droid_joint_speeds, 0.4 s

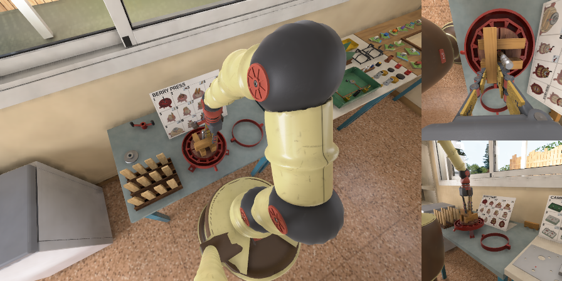R joints 0 -6 38 115 0 33 85, 421 0 952, 0 0 -100, 100 9 0, 25. Torso joints 234. Base. Camera 35 167 1706, 44 -18 -88, -38 -93 0

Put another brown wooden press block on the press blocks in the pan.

[0.00, 0.00, 0.00, 0.00, -0.01, 0.00, 0.01, 0.69, 0.000, 0.000, 0.000, 0.000]
